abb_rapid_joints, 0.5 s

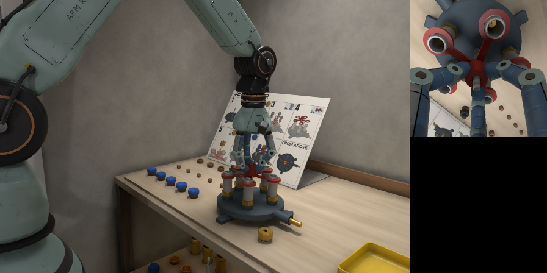R joints 5 24 102 1 46 -123, 473 -46 131, -1 0 -100, -44 90 1, 19, tips 0 -20 145, 14 7 144, -14 8 145. Torso joints 255. Camera -91 -538 379, 63 74 -23, 76 -65 0
MoveAbsJ [5.5,23.5,101.6,1.3,46.5,-122.7], vmax, fine, tool0;
g_MoveTo 18.6;
Set_thumb [0.0,-19.5,145.0];
Set_index [14.0,7.5,144.2];
Set_middle [-14.5,7.7,144.7];
Set_torso [255.0];

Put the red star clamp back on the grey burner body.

MoveAbsJ [5.6,22.3,101.2,1.3,48.1,-122.7], vmax, fine, tool0;
g_MoveTo 27.5;
Set_thumb [0.0,-24.3,145.2];
Set_index [17.8,9.1,144.7];
Set_middle [-18.3,9.5,145.1];
